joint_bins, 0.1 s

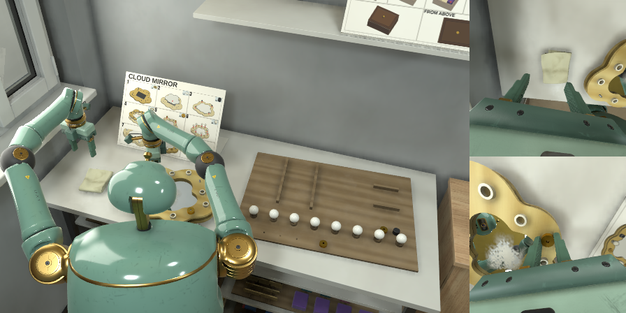R joints 125 -7 -99 43 -111 113 -83, 664 21 52, 0 -1 -100, 100 9 -1, 25. L joints 147 28 -125 61 -91 111 -39, 675 269 141, 0 -1 -100, -46 -89 1, 70. Torso joints 105. Base. Camera -585 -162 1163, 76 -7 -65, -7 -100 2

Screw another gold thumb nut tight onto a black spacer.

127 129 130 130 125 128 169 0 128 128 128 128 128 128 128 162 128 128 128 128
